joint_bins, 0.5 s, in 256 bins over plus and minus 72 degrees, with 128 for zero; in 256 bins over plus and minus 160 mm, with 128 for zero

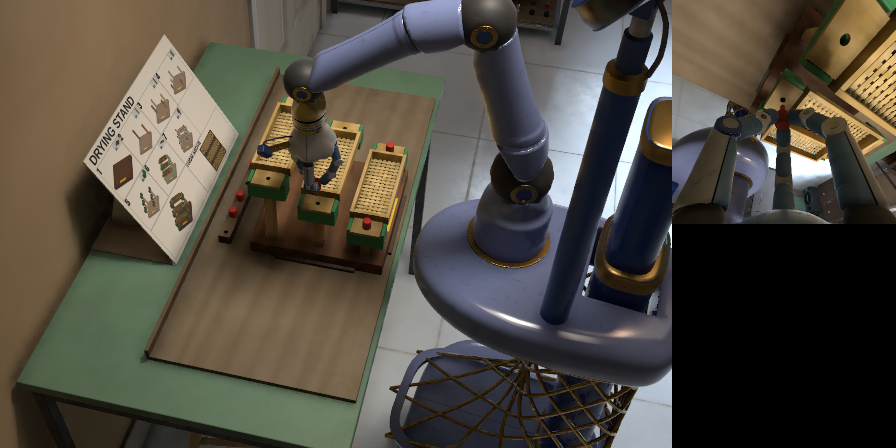R joints -17 12 -5 113 -3 58 94, 432 69 225, -4 -7 -100, 17 -98 6, 12, tips 0 -16 147, 11 6 145, -13 6 146. Torso joints 528. Base. Camera -33 1188 1420, 24 -63 -74, -93 -36 0

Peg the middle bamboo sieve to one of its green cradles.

128 130 128 130 128 124 131 1 128 126 129 133 129 131 124 129 130 128 128 128 128
